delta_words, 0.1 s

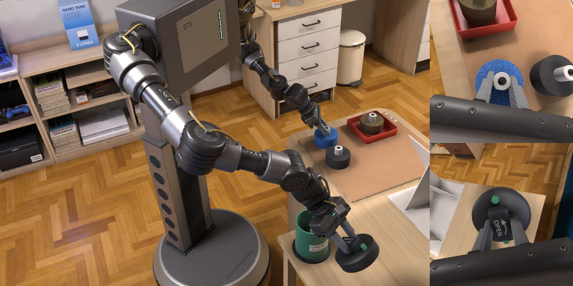R 262 995 781, 53 79 -32, -65 14 -75, 32. L 341 1149 1479, 59 80 -9, -15 0 -99, 28. Base. Camera 1951, -6 62 78, 100 10 0

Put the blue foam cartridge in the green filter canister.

R up 1 tipaway 0 close 12 L up 5 away 1 close 14
